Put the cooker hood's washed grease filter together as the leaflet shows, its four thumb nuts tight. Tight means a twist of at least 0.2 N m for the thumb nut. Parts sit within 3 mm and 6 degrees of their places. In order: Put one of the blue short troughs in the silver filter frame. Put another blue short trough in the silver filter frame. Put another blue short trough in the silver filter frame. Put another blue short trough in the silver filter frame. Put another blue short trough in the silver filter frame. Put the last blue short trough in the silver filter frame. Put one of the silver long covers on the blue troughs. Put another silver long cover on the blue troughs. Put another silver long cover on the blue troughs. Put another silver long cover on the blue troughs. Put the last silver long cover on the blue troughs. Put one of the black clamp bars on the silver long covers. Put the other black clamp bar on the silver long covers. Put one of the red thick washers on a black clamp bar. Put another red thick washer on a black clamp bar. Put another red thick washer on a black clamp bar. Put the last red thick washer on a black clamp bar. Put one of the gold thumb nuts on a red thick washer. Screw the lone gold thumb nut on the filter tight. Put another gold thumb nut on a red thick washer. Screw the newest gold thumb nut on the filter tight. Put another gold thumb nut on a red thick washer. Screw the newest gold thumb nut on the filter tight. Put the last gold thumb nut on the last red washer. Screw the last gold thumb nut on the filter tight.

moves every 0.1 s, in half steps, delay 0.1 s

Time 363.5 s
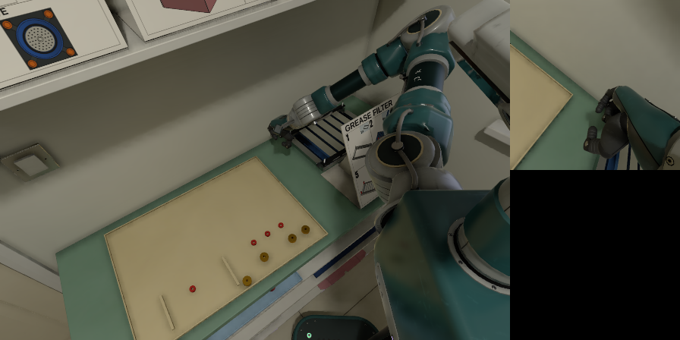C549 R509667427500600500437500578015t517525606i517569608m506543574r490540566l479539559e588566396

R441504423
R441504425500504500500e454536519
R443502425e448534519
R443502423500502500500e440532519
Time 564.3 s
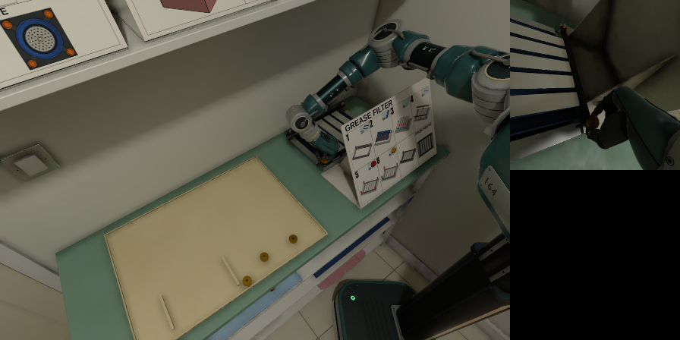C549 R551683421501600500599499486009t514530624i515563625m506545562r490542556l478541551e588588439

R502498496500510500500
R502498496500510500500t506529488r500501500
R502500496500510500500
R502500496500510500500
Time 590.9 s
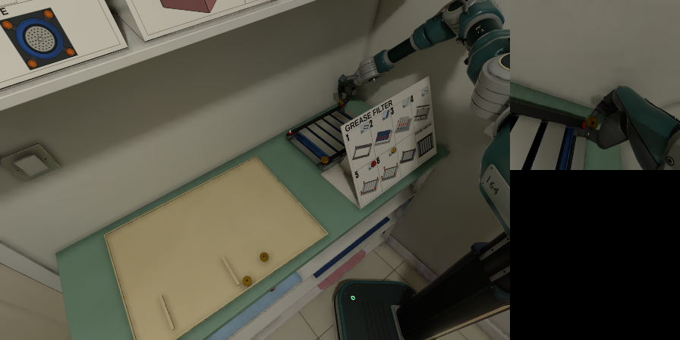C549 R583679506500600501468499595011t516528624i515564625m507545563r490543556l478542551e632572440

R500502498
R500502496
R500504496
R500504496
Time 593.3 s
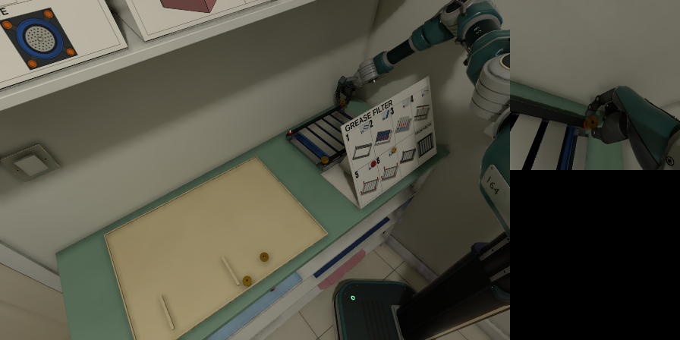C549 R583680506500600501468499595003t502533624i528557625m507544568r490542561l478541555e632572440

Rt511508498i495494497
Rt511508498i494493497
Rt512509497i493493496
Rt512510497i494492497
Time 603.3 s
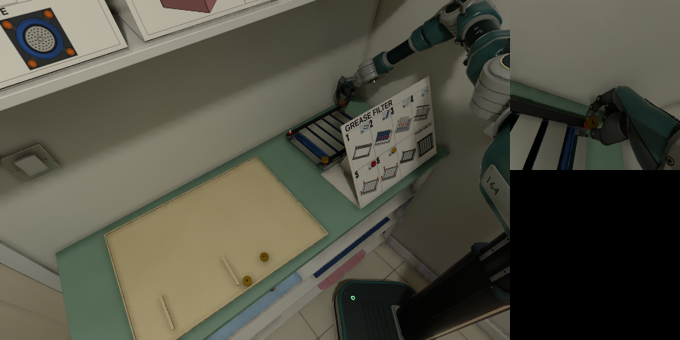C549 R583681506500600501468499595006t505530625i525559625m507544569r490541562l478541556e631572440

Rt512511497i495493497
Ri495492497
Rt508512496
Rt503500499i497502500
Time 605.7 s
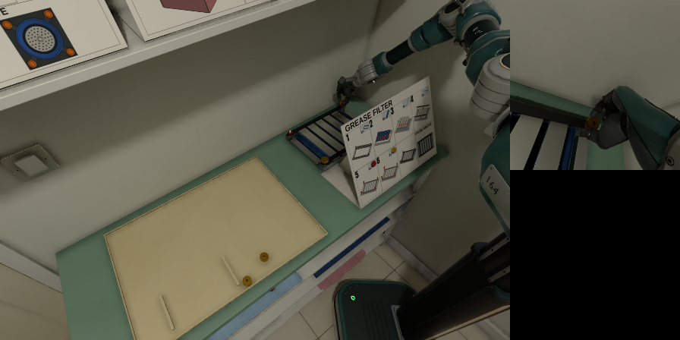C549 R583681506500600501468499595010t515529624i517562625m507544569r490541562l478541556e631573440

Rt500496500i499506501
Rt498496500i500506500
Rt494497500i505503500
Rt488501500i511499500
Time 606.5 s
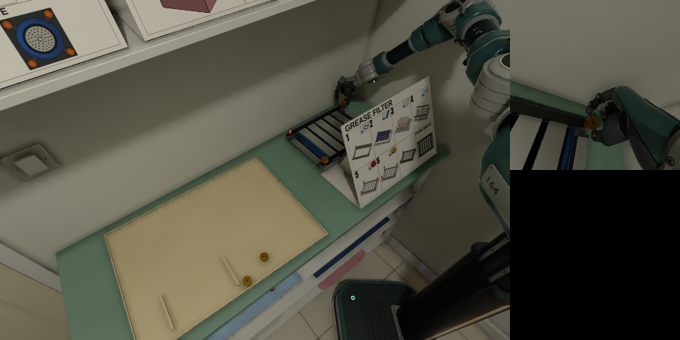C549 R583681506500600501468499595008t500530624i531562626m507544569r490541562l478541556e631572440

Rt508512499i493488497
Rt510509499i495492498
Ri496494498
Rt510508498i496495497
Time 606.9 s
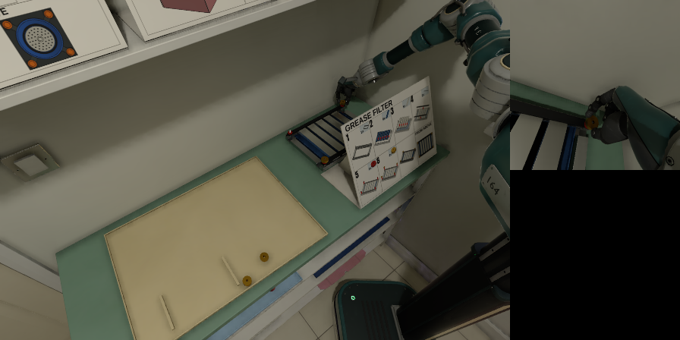C549 R583681506500600501468499595003t503532625i527557625m507544569r490541562l478541556e631572440

Rt510509498i495495497
Rt511509497i494495497
Rt511510497i494494497
Rt511511497i494493498
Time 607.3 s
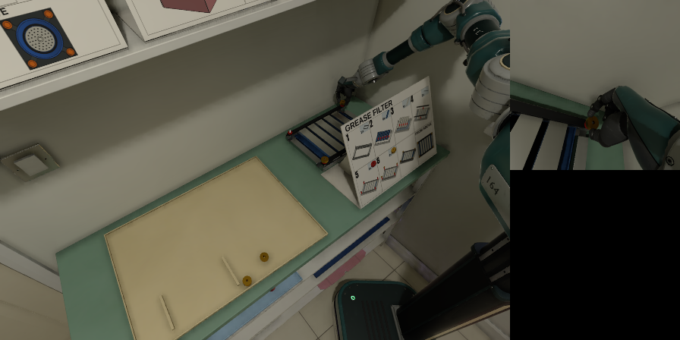C549 R583681506500600501468499595008t507529624i523560625m507544569r490541562l478541556e631572440

Rt510512497
Ri497491497
Rt503500499i497502500
Rt501497500i498505500
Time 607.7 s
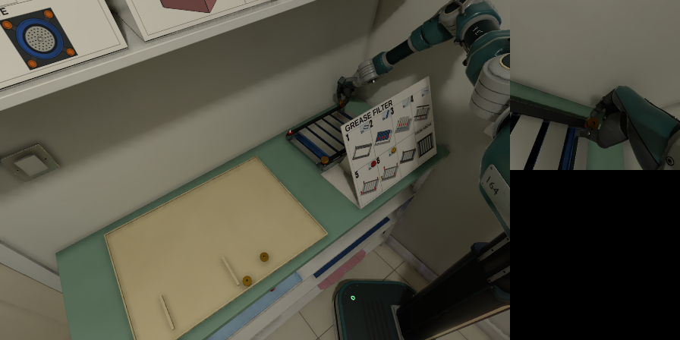C549 R583681506500600501468499595009t516529625i517562625m507544569r490541562l478541556e631572440

Rt500495500i499506500
Rt496497500i503504500
Rt490500500i509501500
Rt485504500i513496500
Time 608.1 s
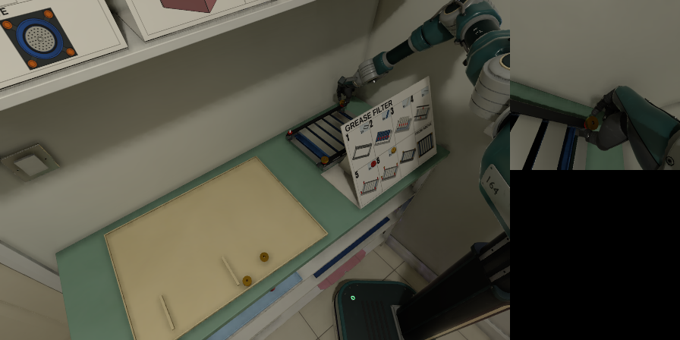C549 R583681506500600501468499595017t514524624i517568625m507544569r490541562l478541556e631572440

Rt486507500i513493500
Rt493508499i507492499
Rt502510499i499491498
Rt508512499i494489498
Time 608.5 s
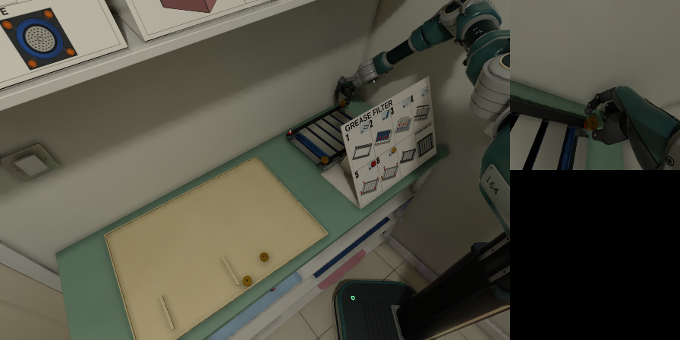C549 R583681506500600501468499595006t499531624i531560625m507544569r490541562l478541556e631572440

Rt509512498i493489497
Rt510509499i496494498
Rt510508499i496494498
R500500498t511508498i496495497
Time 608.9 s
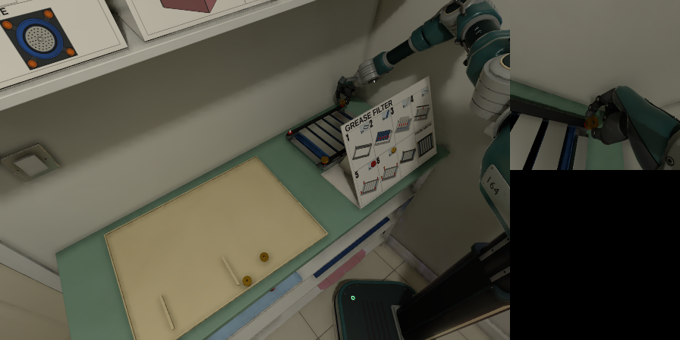C549 R583681506500600501468499595003t502532624i527557625m507544569r490541562l478541556e631572440

Rt511509497i494495497
Rt512509497i494494497
Rt512510497i494493497
Rt511511497i495492497
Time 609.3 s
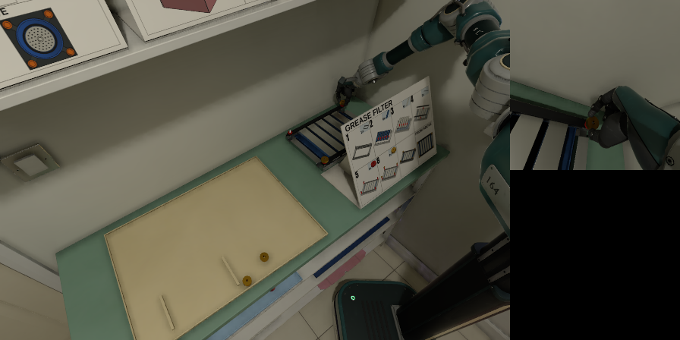C549 R583681506500600501468499595008t509529624i522560625m507544569r490541562l478541556e631573440

Ri496492497
hold
Rt501498499i498504500
Rt500495499i499506500
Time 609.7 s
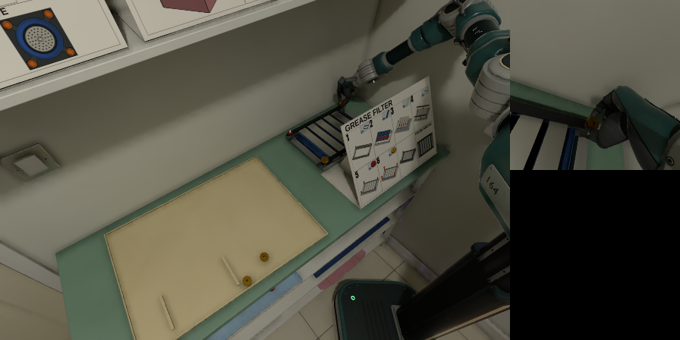C549 R583681506500600501468499595010t516529624i516563625m507544569r490541562l478541556e631573440

Rt498496500i501506501
Rt492498500i506503500
Rt487503500i512498500
Rt485506500i513494500
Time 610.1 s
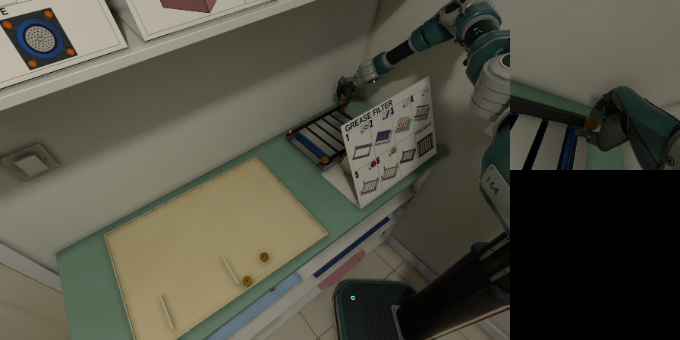C549 R583681506500600501468499595017t511525624i520568625m507544569r490541562l478541556e631573440

Rt490508500i509492500
Rt498509500i502491499
Rt506511499i496489498
Rt509512499i494489497
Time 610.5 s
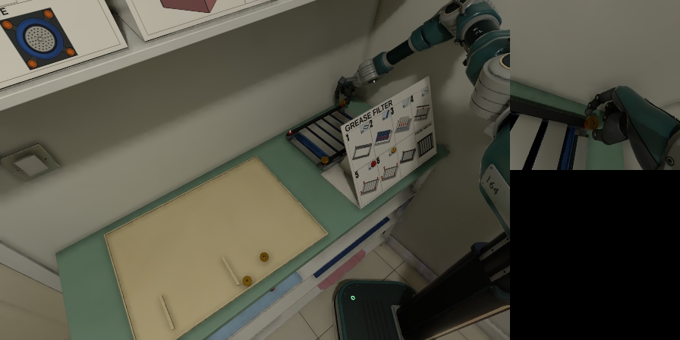C549 R583681506500600501468499595004t500532624i530559625m507544569r490541562l478541556e631573440

Rt510508499i495493498
Rt510508499
Rt510508498i495494497
Rt511508498i495494497
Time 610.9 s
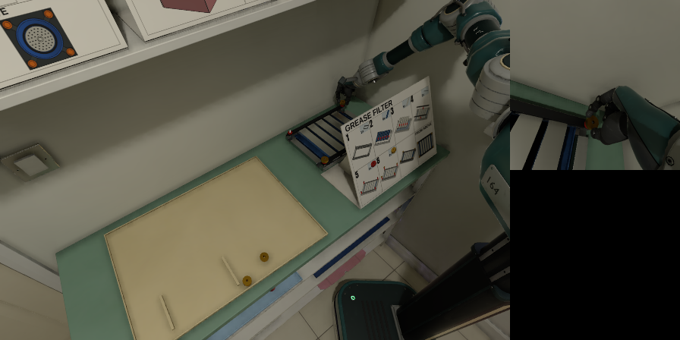C549 R583681506500600501468499595004t503532624i527557625m507544569r490541562l478541556e631573440

Rt511509497i494494497
Rt511510497i494494497
Rt511511497i495493497
Rt510512497i496492497
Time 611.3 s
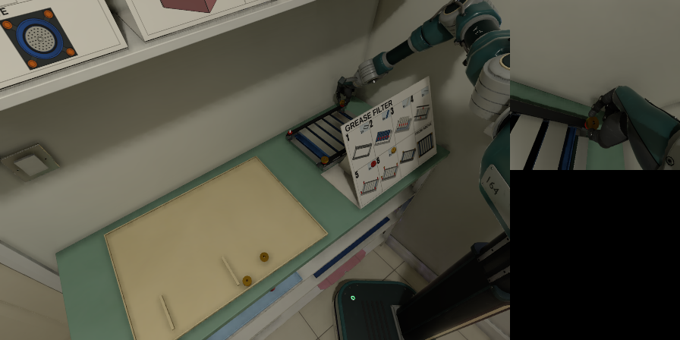C549 R583681506500600501468499595009t510529624i520561625m507544569r490541562l478541556e631573440

Ri497491497
Rt502499499i497503500
Rt500496499i498505500
Rt499495499i500506500
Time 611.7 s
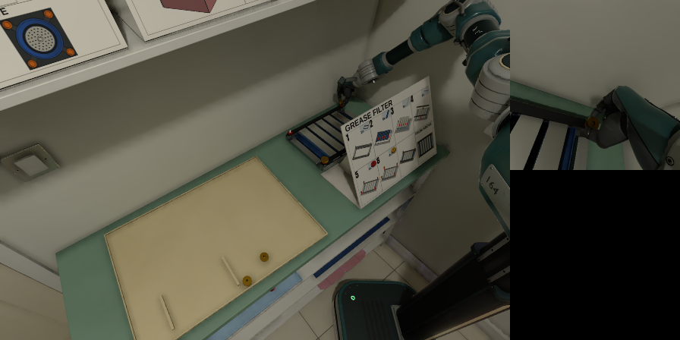C549 R583681506500600501468499595011t517528624i516564625m507544569r490541562l478541556e631573440

Rt495497500i504504500
Rt489501500i510500500
Rt485505500i513495500
Rt487507500i512493500
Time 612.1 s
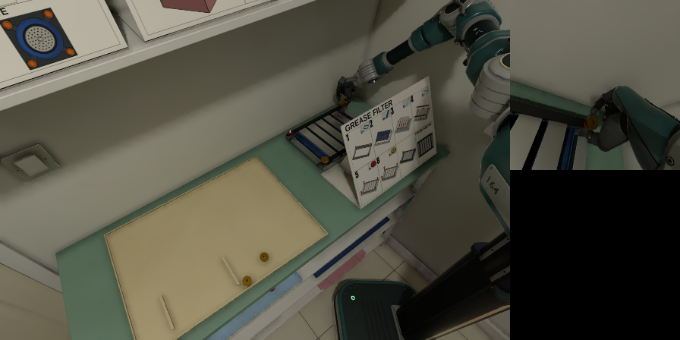C549 R583681506500600501468499595016t509525624i523568625m507544569r490541562l478541556e631573440

Rt494508500i505492500
Rt503510500i498490499
Rt509512499i494488497
Rt511509499
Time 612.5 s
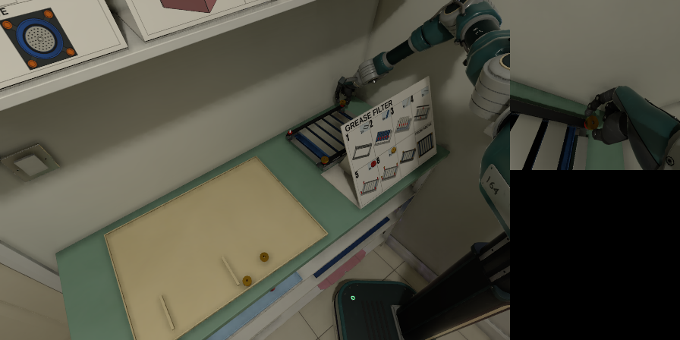C549 R583681506500600501468499595003t500532624i529557625m507544569r490541562l478541556e631573440

Ri496494498
Rt510508499i495494498
Rt510508498i494494497
Rt511509498i494494497
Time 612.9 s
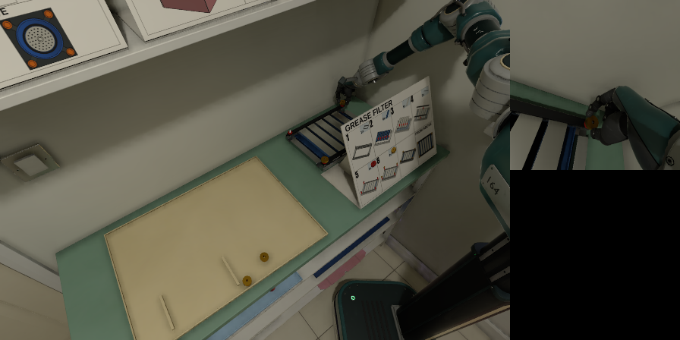C549 R583681506500600501468499595005t504531625i526558625m507544569r490541562l478541556e631573440

Rt511510497i494494497
Rt511511497i494493497
Rt510512496i495492497
Rt509512496
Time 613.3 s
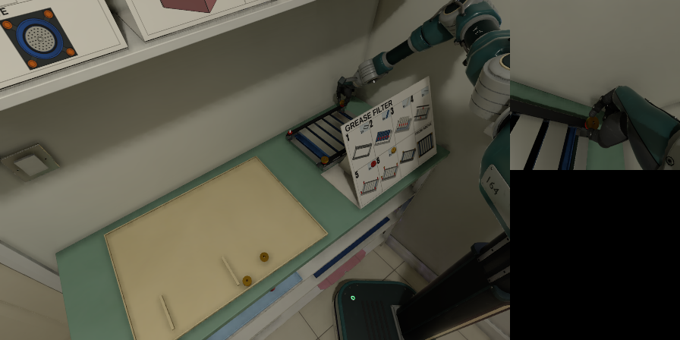C549 R583681506500600501468499595009t511529625i519562625m507544569r490541562l478541556e631573440

Rt503500499i497502500
Rt501497500i498504500
Rt500495500i499506500
Rt497497500i502504500
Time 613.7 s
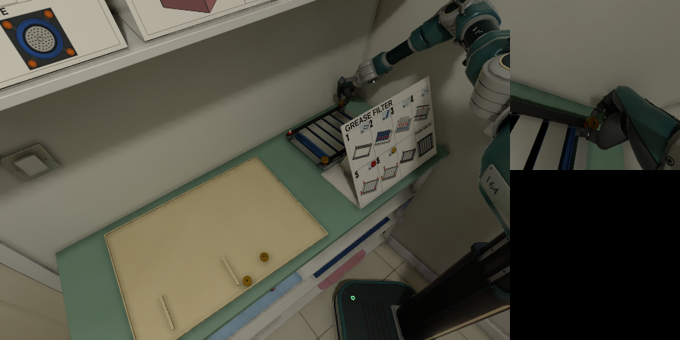C549 R583681506500600501468499595013t516527624i515565625m507544569r490541562l478541556e631573440

Rt492499500i508501500
Rt486504500i512497500
Rt485507500i513494500
Rt491508500i508493500
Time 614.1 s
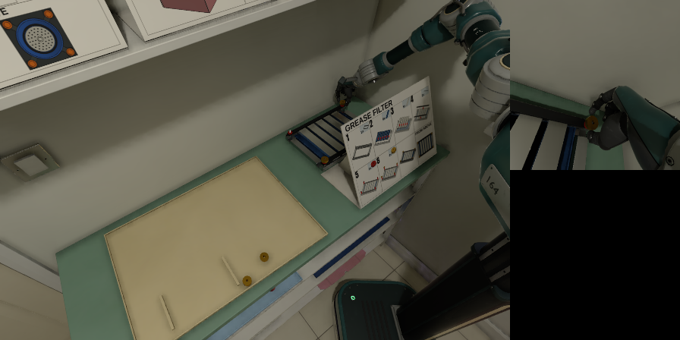C549 R583681506500600501468499595014t505526624i525566625m507544569r490541562l478541556e631573440

R500500496t500509499i501491499
Rt507511499i495489498
Rt510512499i494488497
Rt510508500i495493498
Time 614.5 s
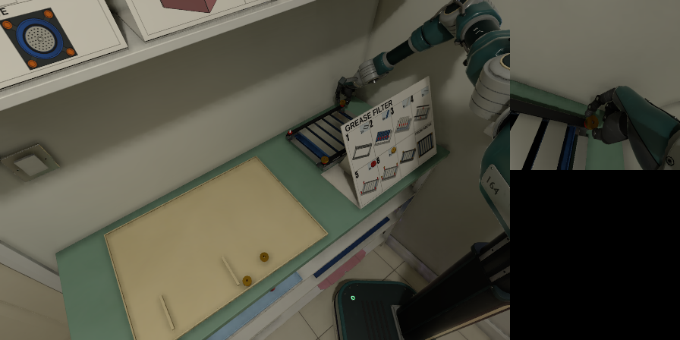C549 R583681506500600501468499595003t501533624i528557625m507544569r490541562l478541556e631573440

Rt510508499
Rt511508498i495494497
Rt512508498i495494497
Rt512509497i494494496
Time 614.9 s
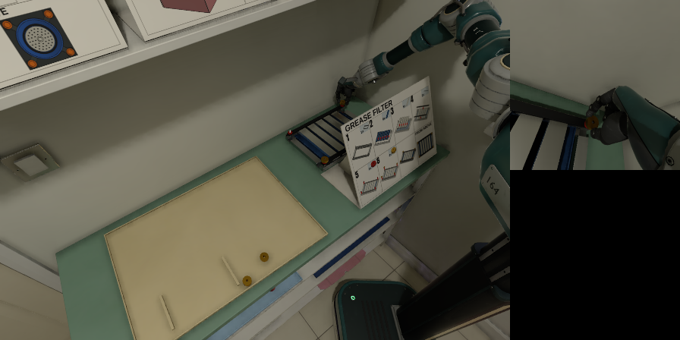C549 R583681506500600501468499595005t504531625i526558625m507544569r490541562l478541556e631573440

Rt512510497i494493497
Rt511511497i494492497
Rt509512496i495491497
Rt507512496
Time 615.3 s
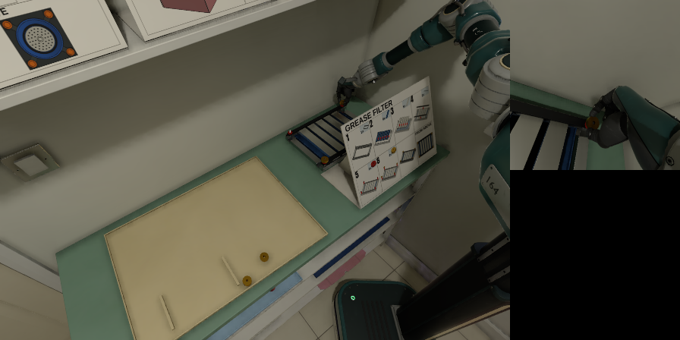C549 R583681506500600501468499595010t513529625i518562625m507544569r490541562l478541556e631573440

Rt502499499i498503500
Rt500495500i500506500
Rt498495500
Rt493497500i505503500
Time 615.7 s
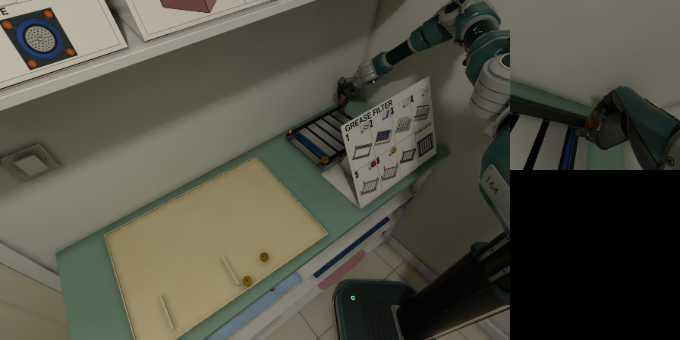C549 R583681506500600501468499595014t516526624i515566625m507544569r490541562l478541556e631573440

Rt488502500i511498500
Rt485506500i514494500
Rt489508500i511493500
Rt496509499i503492499
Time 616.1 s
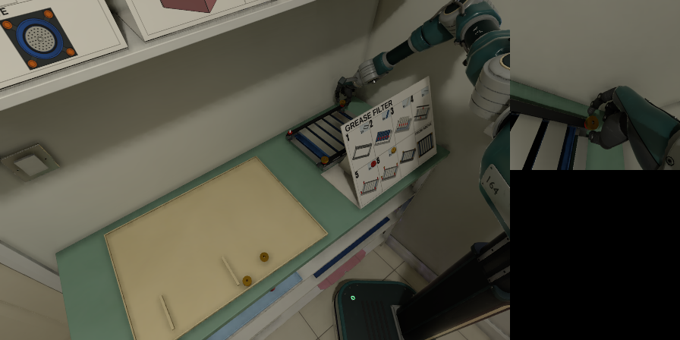C549 R583681506500600501468499595012t502528624i528564626m507544569r490541562l478541556e631573440

Rt505510499i497490498
Rt509512499i494488497
Rt510509500i495492498
Ri495494498
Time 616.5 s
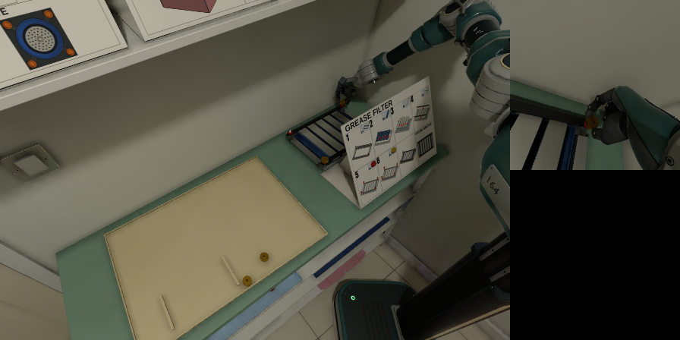C549 R583681506500600501468499595002t502533624i528557625m507544569r490541562l478541556e631573440

Rt510508499
Rt511508498i495494497
Rt512509497i495494497
Rt512509497i494494497
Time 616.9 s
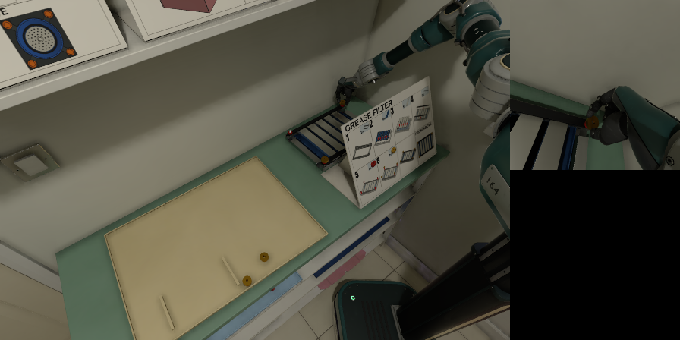C549 R583681506500600501468499595006t505531625i525559625m507544569r490541562l478541556e631573440

Rt511511497i494493497
Rt510512496i495492497
Rt508512496i496491497
Rt503500499i497502500
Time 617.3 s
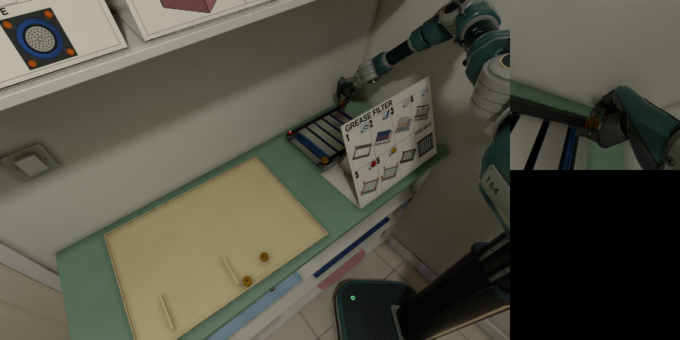C549 R583681506500600501468499595009t514529624i518562625m507544569r490541562l478541556e631573440

Rt500496500i498505500
Rt499495500i499506500
Rt496497500i503504500
Rt490500500i509501500
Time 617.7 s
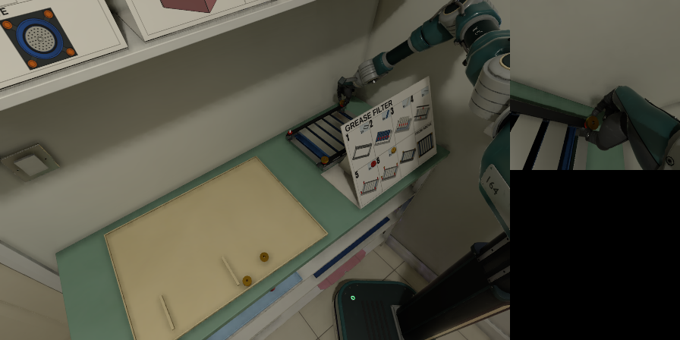C549 R583681506500600501468499595016t516525624i515567625m507544569r490541562l478541556e631573440

Rt486504500i514496500
Rt486507500i513493500
Rt493508500i507492500
Rt501510499i499491498
